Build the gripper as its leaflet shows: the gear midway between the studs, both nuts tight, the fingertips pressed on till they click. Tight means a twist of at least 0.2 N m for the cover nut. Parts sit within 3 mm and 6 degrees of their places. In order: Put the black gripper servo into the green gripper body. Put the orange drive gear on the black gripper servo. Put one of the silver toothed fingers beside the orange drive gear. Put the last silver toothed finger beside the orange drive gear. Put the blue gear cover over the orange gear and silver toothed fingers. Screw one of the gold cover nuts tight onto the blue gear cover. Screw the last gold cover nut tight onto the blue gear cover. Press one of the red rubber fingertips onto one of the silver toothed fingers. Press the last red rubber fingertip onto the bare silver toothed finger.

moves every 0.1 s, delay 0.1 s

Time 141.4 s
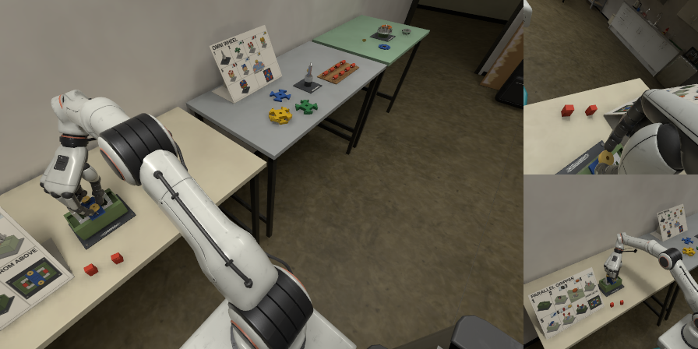C548 R371660360500600496476496403010t522544676i522585678m510564590r486561580l469559573e449572328

R500500499
hold
hold
Rm499500502
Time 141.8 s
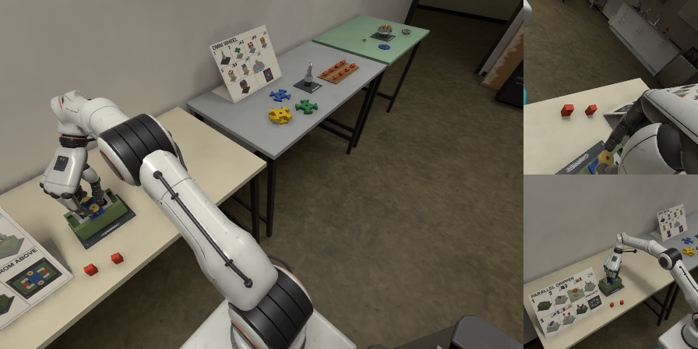C548 R371661360500600496476496403009t522544676i522586678m509563592r486560582l469558574e448572328

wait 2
R500500498
R499500497501500500500
R499501497
R500501499
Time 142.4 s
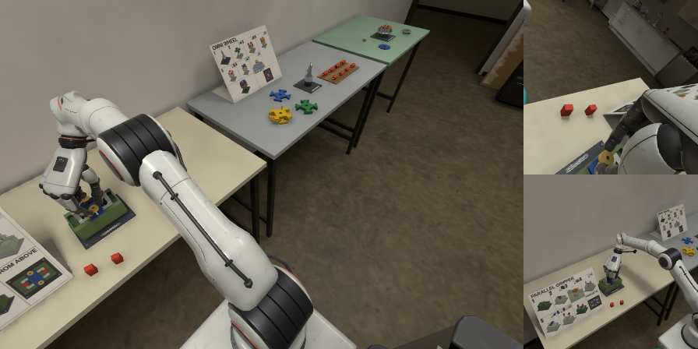C548 R371661360500600497476497403009t522544676i522586678m509563593r486560582l469558574e448572328

R501502500
R501501500
R501501499
R500501499
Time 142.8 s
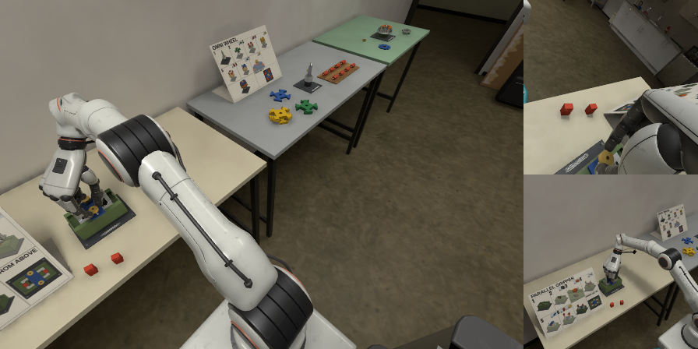C548 R370662359500600497476497403009t522544676i522586678m509563593r486560582l469558574e448573328

R501501500
R501501500
R502503500
R501504499
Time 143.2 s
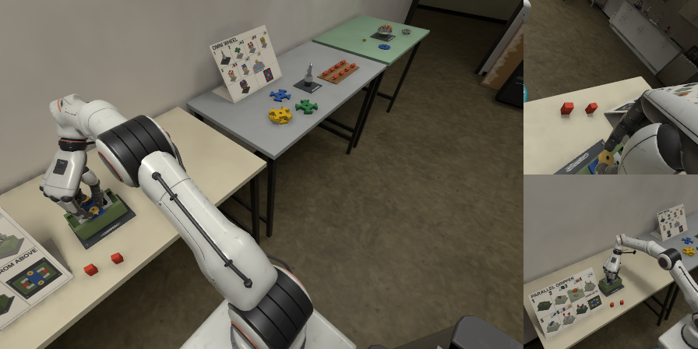C548 R370663359500600497476497403009t522544676i522586678m509563593r486560582l469558574e448573328

R501505500
R501504500
hold
R501499500t500506499i501494499
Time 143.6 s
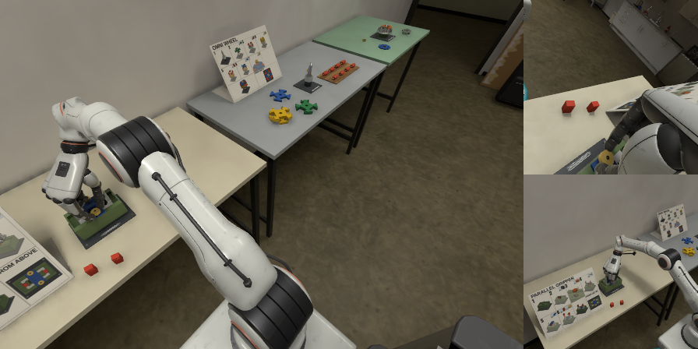C548 R370665359500600497476497403009t522544676i522586678m509563593r486560582l469558574e447574328

Ri501493498m500500498r500501499
Rt500507498m500501498r500501498l500501499
Rm500501497
Rr499501498l500501499
hold
R501499499500502500500t500505499i501495499
R501499499500516501500m500499501r500499500
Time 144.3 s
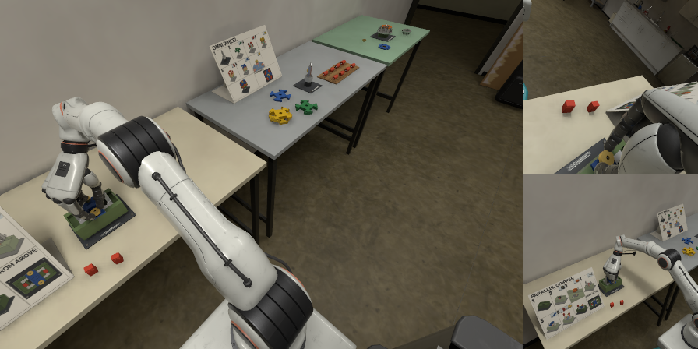C548 R370665359500600497475497403009t522544676i522585678m509564589r485561580l469559573e448573328

R500499499500531501500m500499502r500499501l501499501
R501499499500540501500t500506499
R501499500500541501500t500507498i500493498
R501498500500541502500t501509498i501492498m500501499r500501499
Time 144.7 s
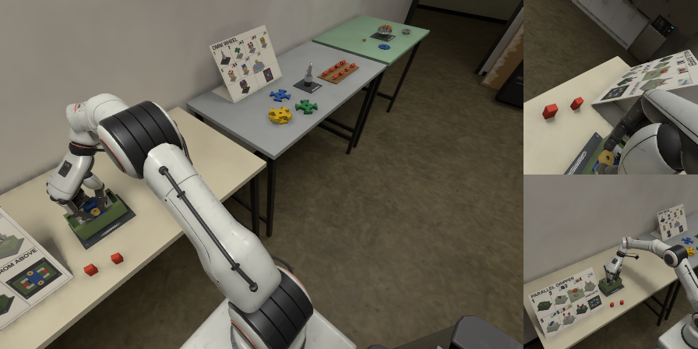C548 R370665359500600497435498424009t521544676i523585678m509563591r485560581l469558574e457559323

R500498500500540502500t501510498i501491498l500501499
R501498500501526502500t501511497i501490497r500501498
R501499500502510502500t501512497i501489496m500500499
Ri501488496
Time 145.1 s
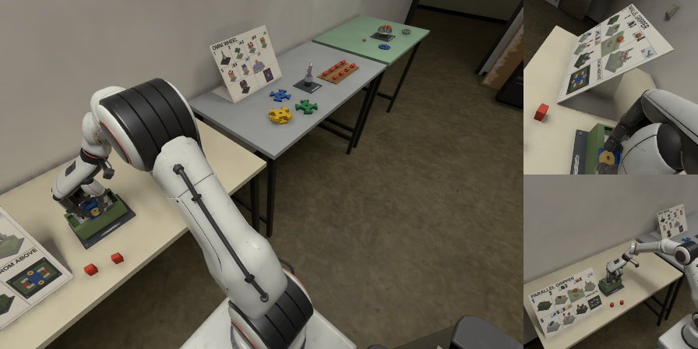C548 R370665359498600497408497461008t522545676i523585678m509564590r486561580l469559573e464550316

hold
R501499499500498500500t500509498i501491498
R502499487501486499500t500503499i501497499
R502500476503472498500t500499500i500501500
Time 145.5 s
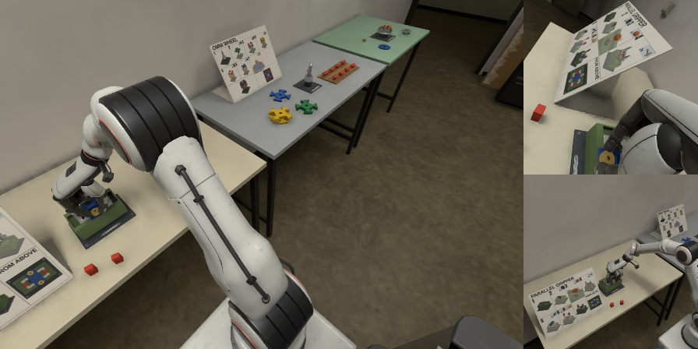C548 R370665358498600498409497459008t522545676i522584678m509564589r486561580l468559573e464550316

R502500490502467498500t500498500
R502500513501468499500t500497500i499505501
R494501515499471499500t499494500i499508500m500500503r500499502l500499502
R484500501499475499500t497491500i499511500r500500504l500500504
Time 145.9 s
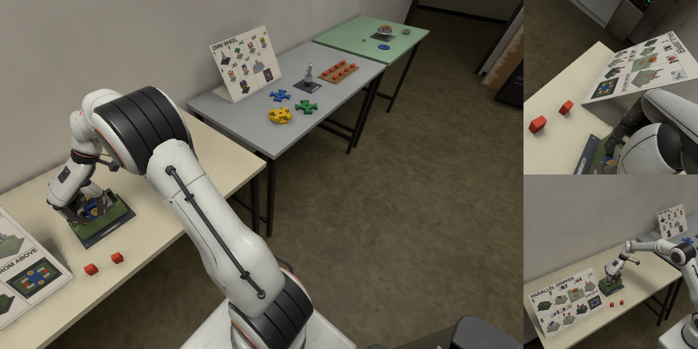C548 R370665358499600501437500422012t524542676i523586678m509564589r486561580l468559573e455560322

R489500492499494499500t498490500i499512500m500498510r500499506l501497507
R501499491499516499500t497495499m500499506r500499504l502496506
R505498490499528500500m500497507r500496506l501498506
R500498487499530501500t501502500m500498505r500497505l501499505
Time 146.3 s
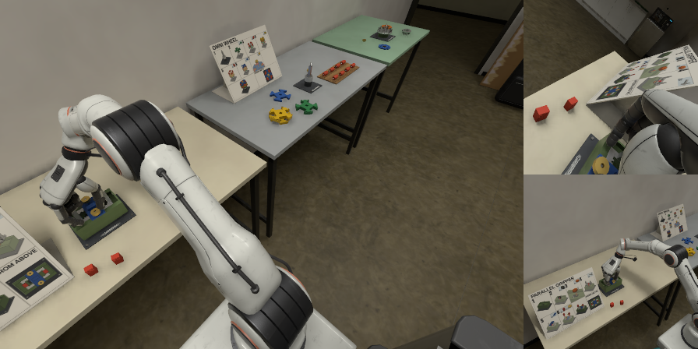C548 R368666356500600500436500423033t519526676i522599678m509562598r486559586l469555580e457558320

R490498489500530501500t502505500m500499505r500499506l501500503
R485498492500527501500t502507500r500500503l501500502
R502498493500507501500t501511499m500501502r500500503
R524499495501484501500t498513499m499501502l500500501
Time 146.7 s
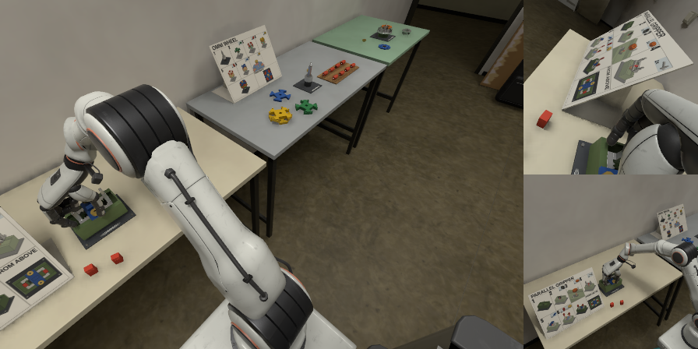C548 R364666352501600499411500454034t524525677i522600678m509560603r486557592l470555584e461551314

R526499510501473501500t498509499m499501502
R512499524500470500500t499502500m500501502
R494501519499470499500
R482501503499473499500t500498501m500501501
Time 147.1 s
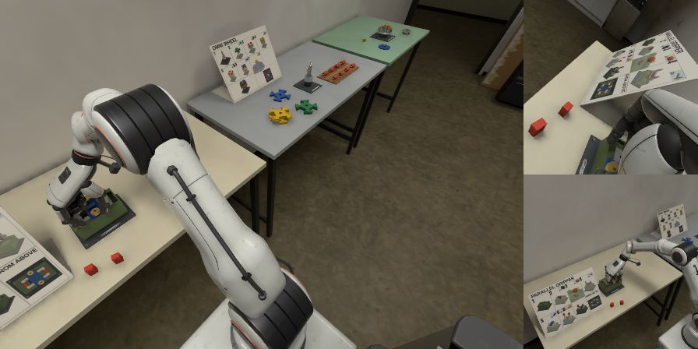C548 R371665357499600501435500424024t521535676i522600678m509561605r486557594l469555585e456560322

R488500493500492499500
R501499492500515499500
R504498490499527500500t501505499
R499499487499530500500t503507499
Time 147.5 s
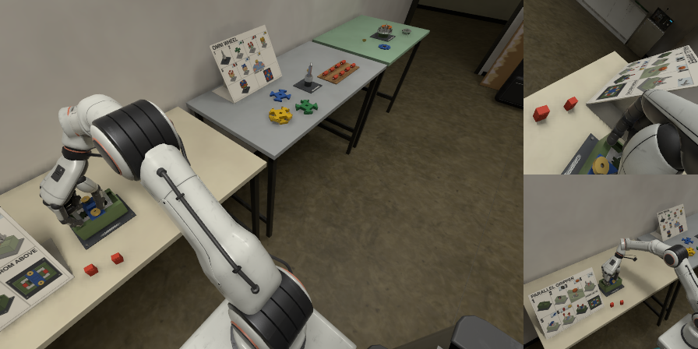C548 R368666356500600500436500423031t519528677i522600678m509562605r486557594l469555585e457558320

R490499488500530500500t503509499
R486498490500528501500t502512498
R502498492500507502500t499513498
R523498496501484502500t497512498
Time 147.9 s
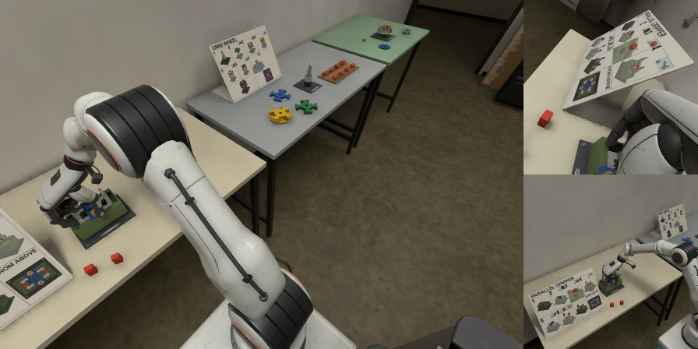C548 R364666352501600499411500454027t525533677i522600678m509562605r486557594l469555585e461551314

R526500511501473501500t498504499
R513499524500471500500t499497501
R494501518499470499500t499494501
R481501502499473498500
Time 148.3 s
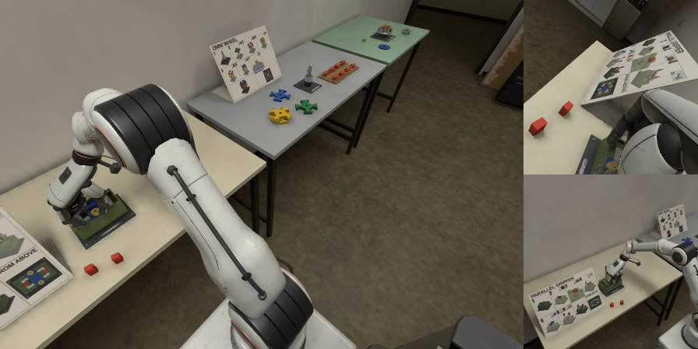C548 R371665357498600501435499424022t522538676i522600678m509562605r486557594l470555585e456560322

R488501493500493498500
R500499493500515499500
R505498490499527500500
R500498486499530501500t503507499
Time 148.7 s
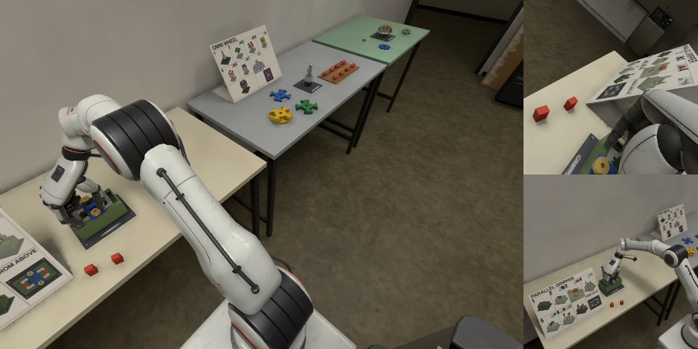C548 R367666356500600501440500420031t519529677i522600678m509562605r486557594l470555585e455561322

R490499487500530501500t503509499
R485498491500527501500t502512499
R502498493500507501500t499513499
R524498496501484501500t497511499
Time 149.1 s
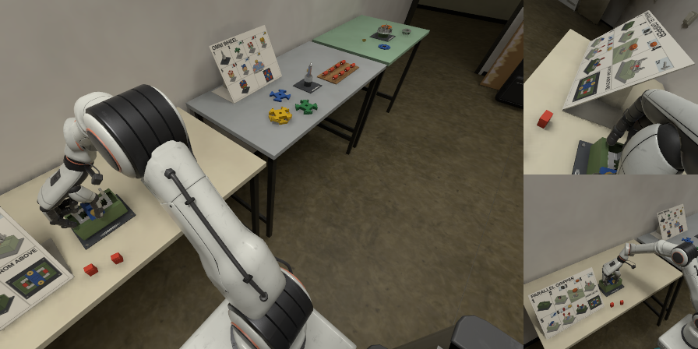C548 R364666352501600499411500454027t525533677i522600678m509562605r486557594l470555585e461551314

R527500510501472501500t497504499
R512500524500470500500t499497500
R494501519499470499500t499494500
R482501503499473499500t500495501
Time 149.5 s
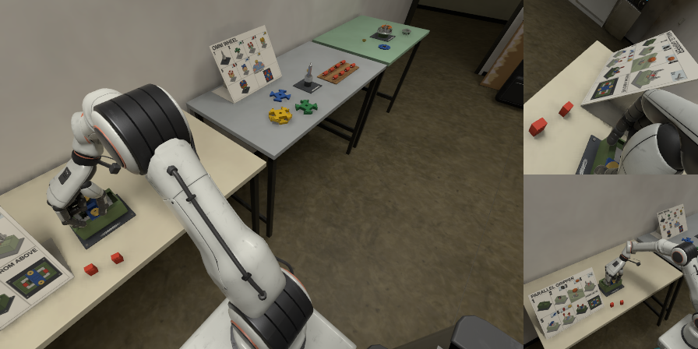C548 R371665357499600501436500424022t521538676i522600678m509562605r486557594l470555585e456560322

R488500493500493498500
R501499492499515499500
R505498490499527500500
R500499487499530500500t504507499
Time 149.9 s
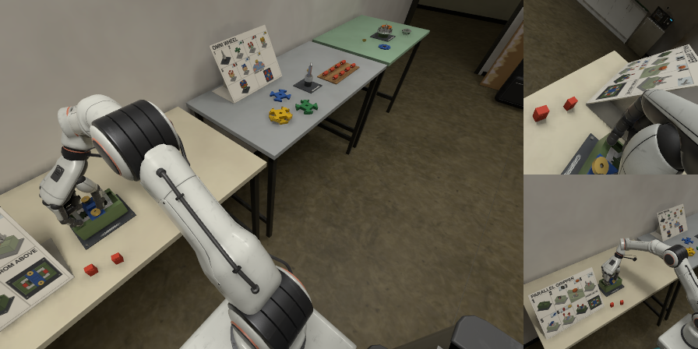C548 R368666356500600500436500423031t519528677i522600678m509562605r486557594l470555585e457558320

R490499487500530501500t504509499
R486499491500527501500t502512498
R502498493500507501500t499513498
R523498496501485501500t497511498
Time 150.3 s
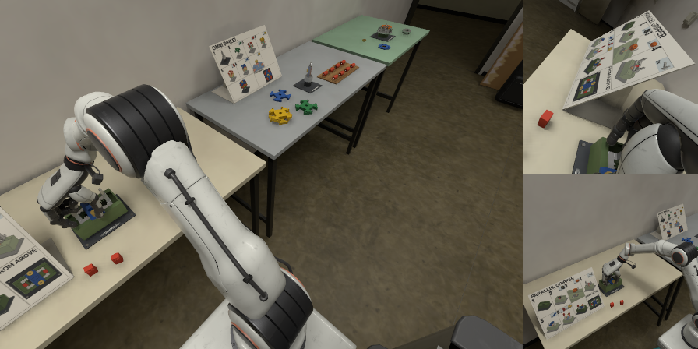C548 R364666352501600499411501454026t525533677i522600678m509562605r486557594l470555585e461551314

R526499510501473501500t497504499
R513500523500470501500t499497500
R494501518499470499500t499494501
R482501503499473498500
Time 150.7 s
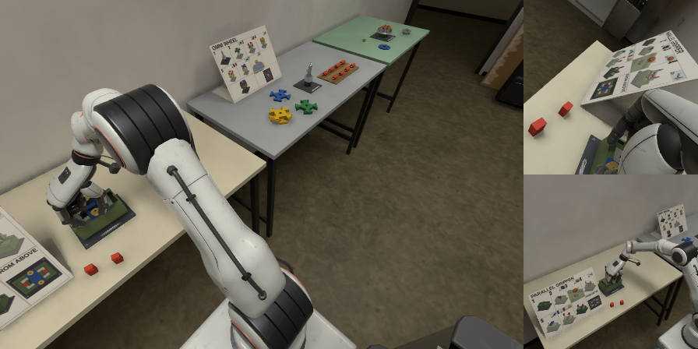C548 R371665357498600501435499424022t522538676i522600678m509562605r486557594l470555585e456560322

R488501494500492498500
R501500492500515499500
R505498489499527500500t501505500
R501498486499530501500t503507499
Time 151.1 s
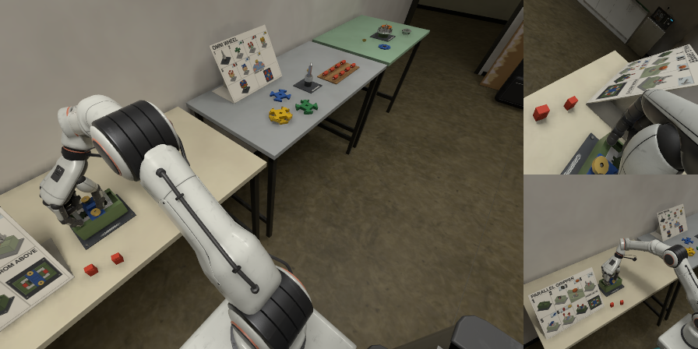C548 R367666356500600501436501423031t519528677i522600678m509562605r486557594l470555585e456558320

R491499488499530501500t504510499
R486499491500527501500t503512499
R501499493500507501500t500513498
R523498494501486501500t497511498
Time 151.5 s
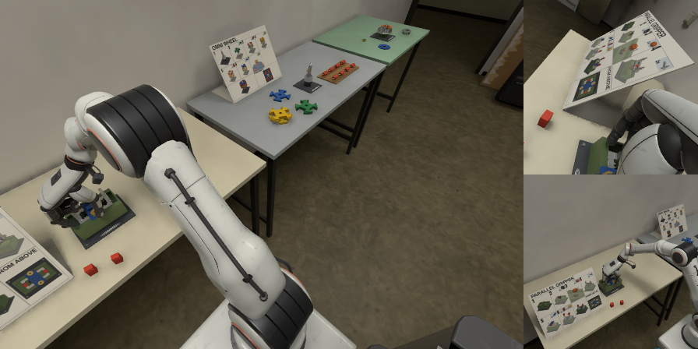C548 R364666352501600499411500454027t525533677i522600678m509562605r486557594l470555585e461551314

R525499497501484501500t497505499
Rt498497501
R503500499t499495501
Rt500495501
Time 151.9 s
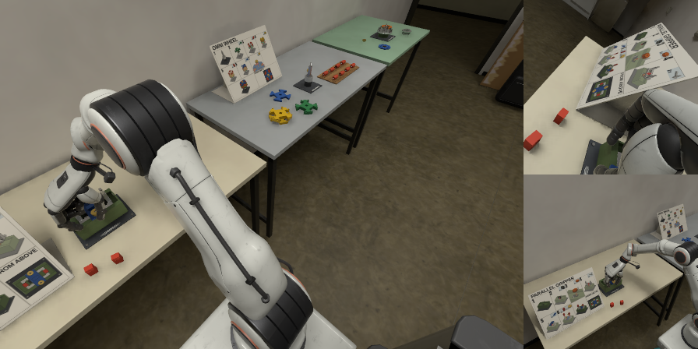C548 R371666351499600501420500440021t521538676i522600678m509562605r486557594l470555585e462551315

Rt500497500
hold
R502499506500494500500
R503499520500482500500
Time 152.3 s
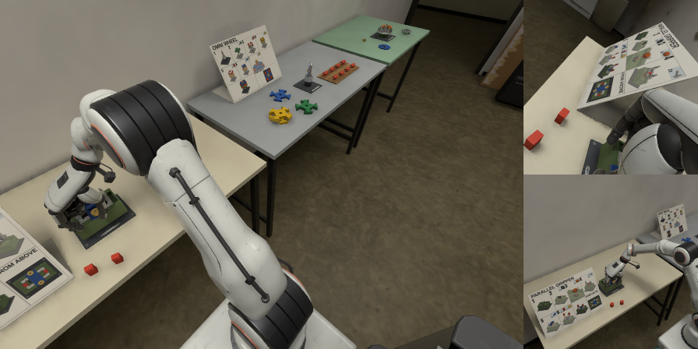C548 R371666351500600500421500439025t521534677i522600678m509562605r486557594l470555585e462551316

R498500524500473500500
R486500511499471499500
R483500497500482499500
R495500493500505499500
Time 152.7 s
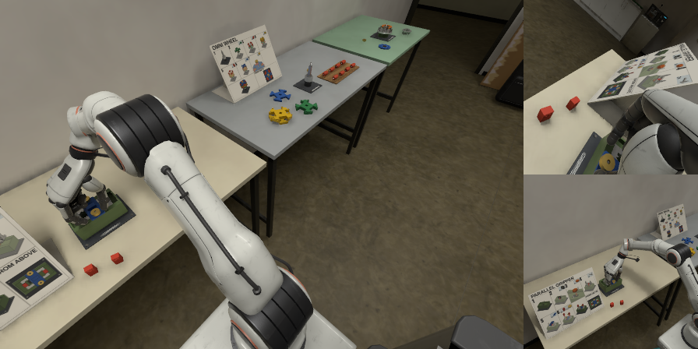C548 R368666357499600500448499415028t522531677i522600678m509562605r486557594l470555585e452564323

R504499491499523500500
R503498488499529501500t502506499
R495498487500530501500t503508499
R486498489500530501500t503510499
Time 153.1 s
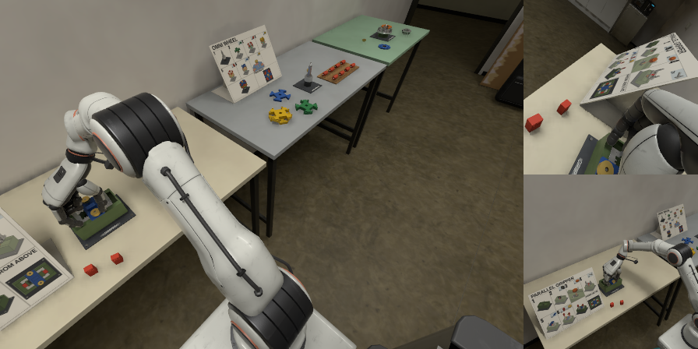C548 R367666354500600500424500435033t520527677i522600678m509562605r486557594l470555585e459554317

R492498492500518501500t501512499
R513498493501495501500t498513499
R526499502501477501500t497508499
R521500518500471501500t498500500
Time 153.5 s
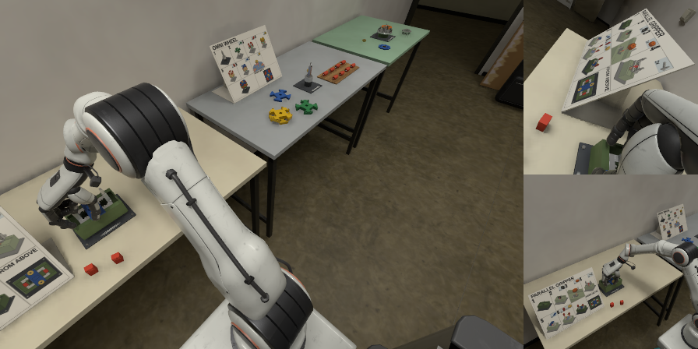C548 R368666351500600500417500444021t523538676i522600678m509562605r486557594l470555585e461552315

R504500524499470500500t499495500
R486500511499470499500
R482500497500482498500t500496500
R494500492500505498500
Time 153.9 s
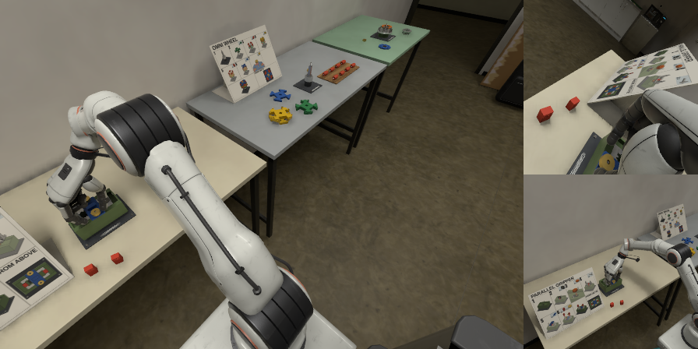C548 R368666357499600500448499415028t522532677i522600678m509562605r486557594l470555585e452564323

R504499491499522500500t499504500
R503499488499529501500t501506500
R495499487500530501500t502509499
R486498489500530501500t503511499
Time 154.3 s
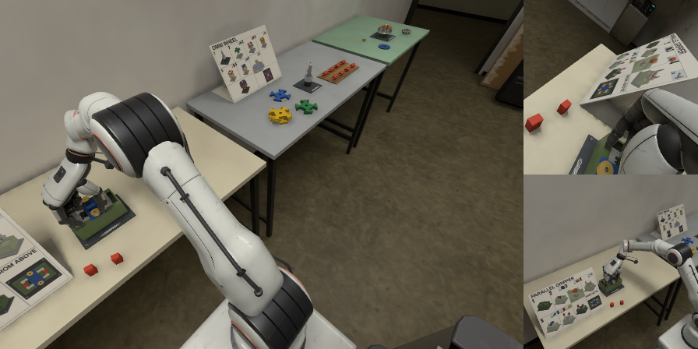C548 R367666354500600500428500430033t519527677i522600678m509562605r486557594l470555585e457557319

R492498492500519501500t501513498
R513498494501495501500t498514498
R526499503501477501500t497508499
R520500518500471501500t498499500
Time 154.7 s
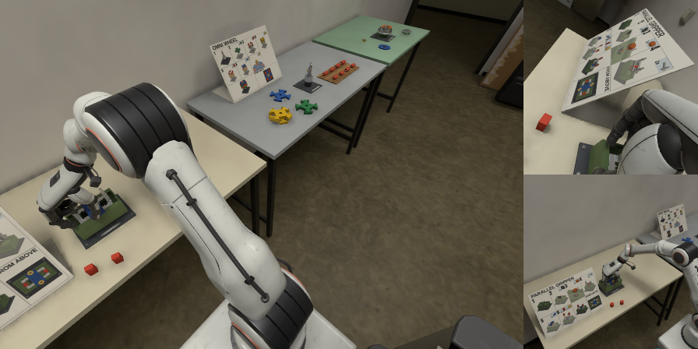C548 R368666351500600500417500444021t523539676i522600678m509562605r486557594l470555585e461551315

R504500523499470500500t499495501
R487501510499470498500t500494501
R483501497500482498500
R494500492500505499500
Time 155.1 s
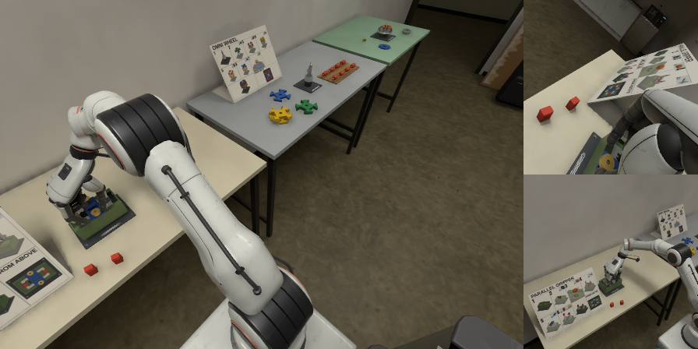C548 R368666357499600500448500415028t522532677i522600678m509562605r486557594l470555585e452564323

R503498491499523500500t499504499
R503498488499529500500t500506499
R495499487499530500500t502508499
R486499489500530501500t502510499
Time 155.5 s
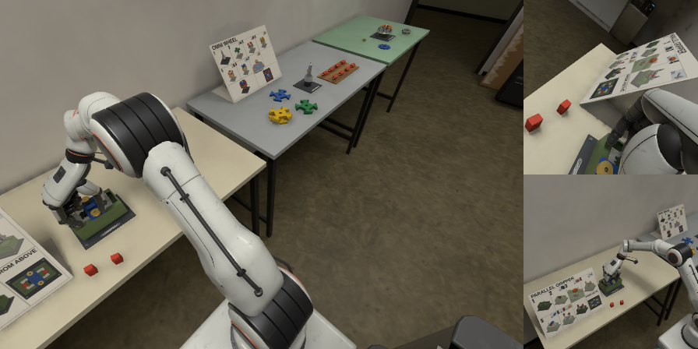C548 R367666354501600500424500435033t520527677i522600678m509562605r486557594l470555585e459554317

R491499492500519501500t500512498
R513498493501495502500t497513498
R527499503501477502500t497508498
R521499518500471501500t499501500
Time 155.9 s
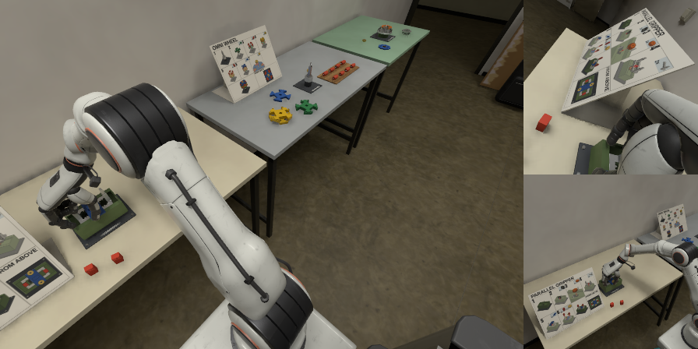C548 R369666351500600500417500444021t522538676i522600678m509562605r486557594l470555585e462551316

R503500523500470499500t500496501
R486501510499470498500t500494501
R483501497499481498500
R494500493500505499500
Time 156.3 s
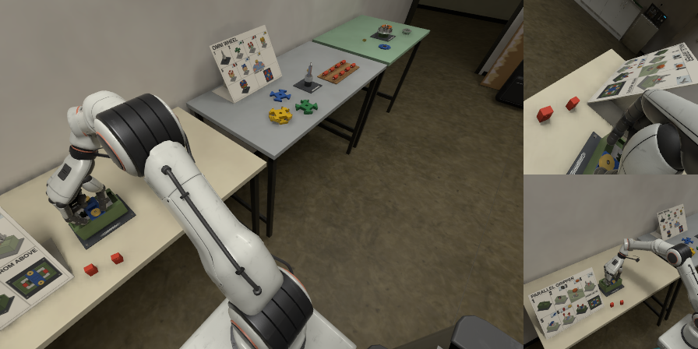C548 R368666357499600500448499414028t522532677i522600678m509562605r486557594l470555585e452564324

R504498491500523500500t499504500
R503498487499529500500t500506500
R495499487499530500500t502508499
R486499490499530501500t502510499
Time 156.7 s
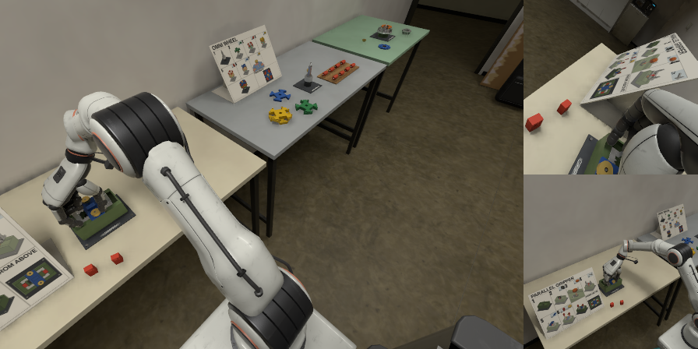C548 R367666354500600500428500430033t519527677i522600678m509562605r486557594l470555585e457557319

R492499492500519502500t501513498
R513499493501496502500t498514498
R526499502501477501500t497509498
R520499519500470500500t498500500
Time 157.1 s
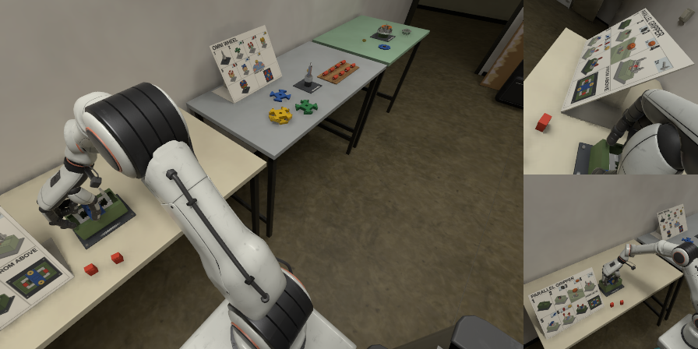C548 R369666351500600500417500444021t522539676i522600678m509562605r486557594l470555585e462551316

R503500523500470499500t499495501
R487501511499470499500
R483501497499481499500t500496501
R494500493500505498500
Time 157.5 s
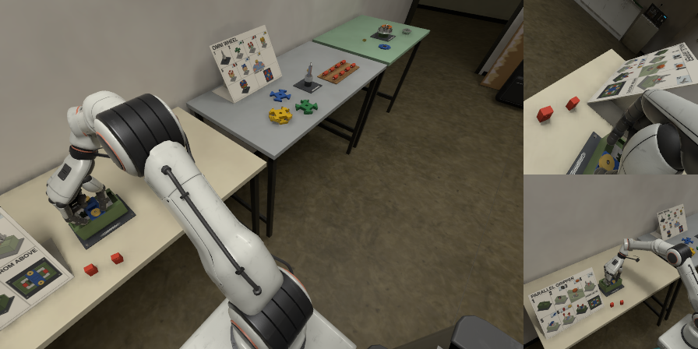C548 R368666357499600500448499415027t522532677i522600678m509562605r486557594l470555585e452564324

R503499491500523499500
R503498487499529500500t501506499
R496499486499530501500t503508499
R486499489500530501500t503510498
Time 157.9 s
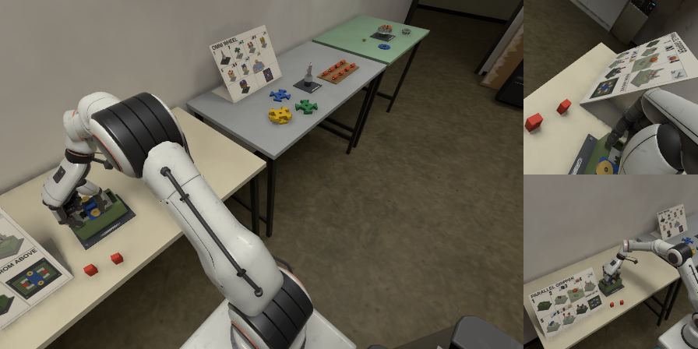C548 R367666354501600500424500435033t520527678i522600678m509562605r486557594l470555585e459554317

R491498493500518501500t501512498
R513498494500495501500t498512498
R527499503501478502500t497507499
R521500518500471501500t498500500
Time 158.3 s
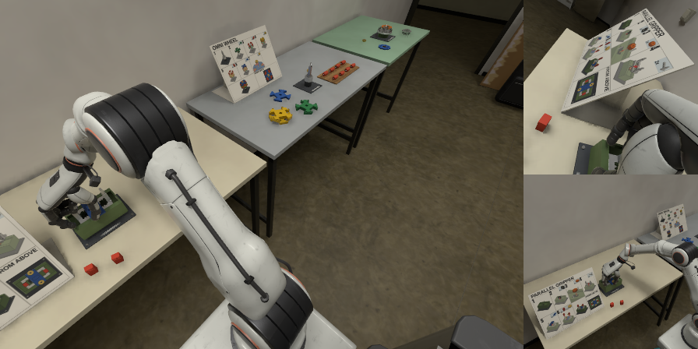C548 R369666351500600500417500444021t523538676i522600678m509562605r486557594l470555585e462551316

R503500522500470499500t499496501
R486501510499470498500t499495501
R483501497499482498500
R495501493500505499500t500499500
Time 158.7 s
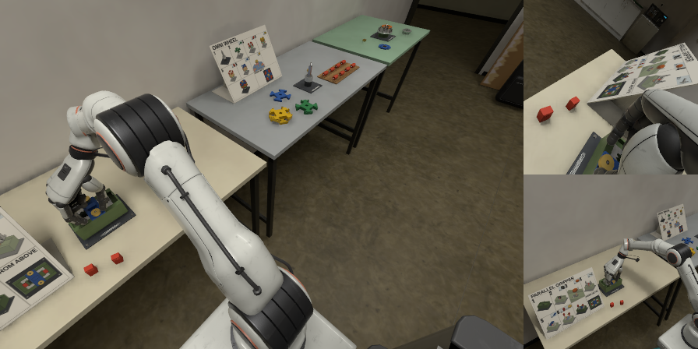C548 R368666357499600500448499415028t522532677i522600678m509562605r486557594l470555585e452564323

R504499491500523500500
R503498487499529500500t501506499
R495498486499530501500
R486499489499530501500t502510499
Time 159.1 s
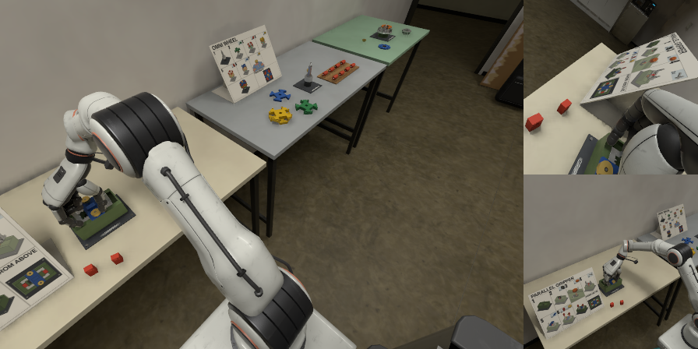C548 R367666354501600500424500435033t521527677i522600678m509562605r486557594l470555585e459554317

R492499492500519501500t500512499
R513499494501495501500t498513498
R526498496501483501500t497508499
R519499498500488501500t499500500
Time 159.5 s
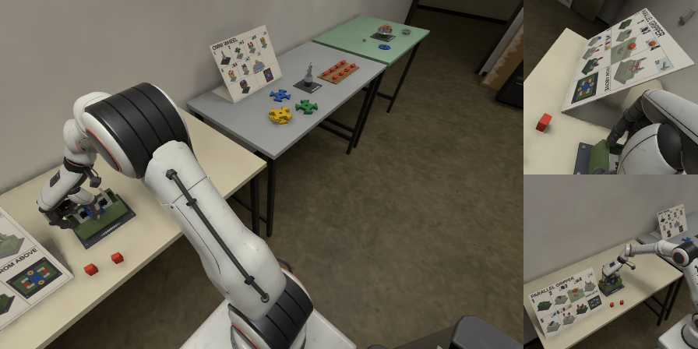C548 R369666351500600500417500444021t522538676i522600678m509562605r486557594l470555585e462551315

Rt499496501
Rt500495501
Rt500496500
R502499506500494500500
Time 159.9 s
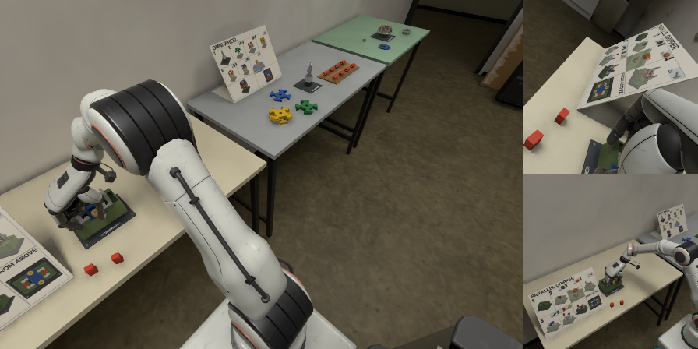C548 R371666351499600500421500439024t521535677i522600678m509562605r486557594l470555585e462551315

R503499520500483500500t500499500
R498500524500474499500
R486501511500471499500
R483500497500482499500
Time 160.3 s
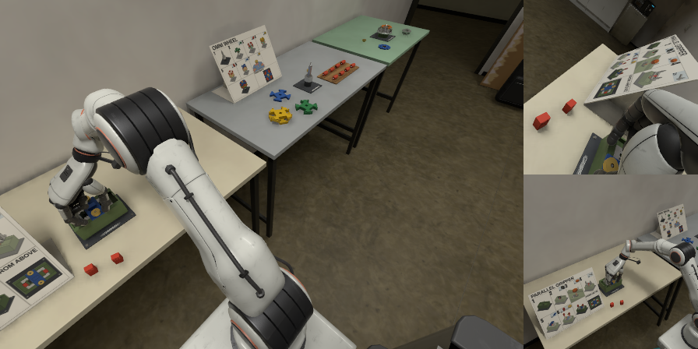C548 R370666358499600500440500420026t521534677i522600678m509562605r486557594l470555585e454562323

R494500492500505499500
R503499492499523500500
R503498488499529501500t501506499
R495498487499530501500t503508499
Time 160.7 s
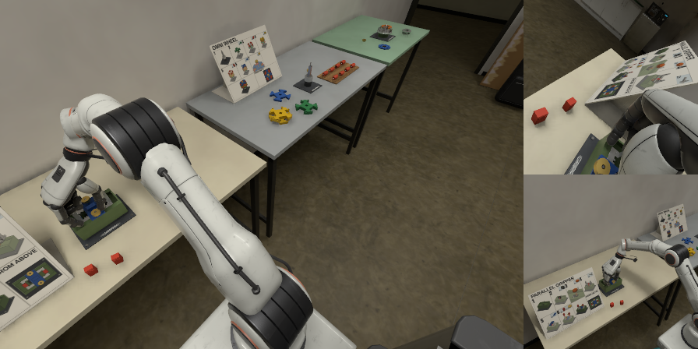C548 R368666355500600500432500427032t519528677i522600678m509562605r486557594l470555585e457557319

R486498489500530501500t503510499
R491498492500519501500t500512498
R514498493501495501500t497513498
R527499503501477501500
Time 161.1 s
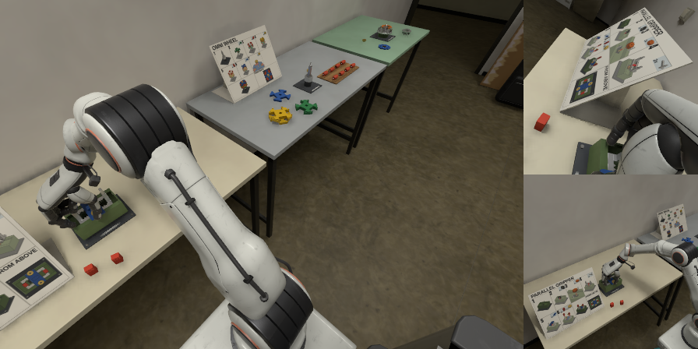C548 R365666351501600499413500451024t524536676i522600678m509562605r486557594l470555585e461551314

R521500518500471501500t499499500
R503500523500470500500t499495501
R486500510500471499500
R482500497499482498500
